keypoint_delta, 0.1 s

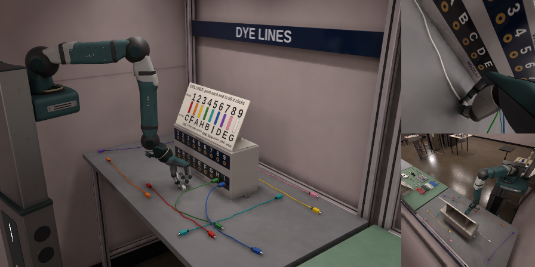R -82 721 1391, 14 95 -28, 89 0 45, 3, tips 15 33 124, 16 58 125, 7 43 70. Base. Camera 737, 0 34 94, 100 1 0

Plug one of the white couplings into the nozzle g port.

R497502502511497497503497494t500505499i500496499m500500500 B500500500
